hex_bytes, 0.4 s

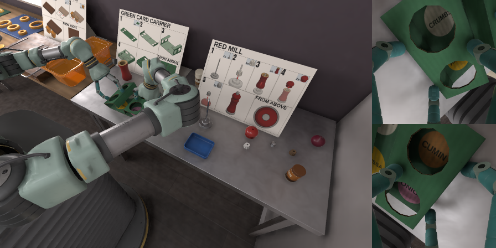R -190 649 598, -29 94 15, 85 33 -42, 86, tips 0 -54 147, 46 20 146, -46 19 146. L -357 645 679, 46 86 -23, 77 -51 -38, 89, tips 0 56 147, 44 -25 146, -44 -25 146. Base. Camera 682, 0 81 59, 100 0 0

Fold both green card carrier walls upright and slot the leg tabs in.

8027EC8148008008005FF8008008007FE82B80080283D7FF7F88688687477EE7F87B3800800800800800800800800800800800800
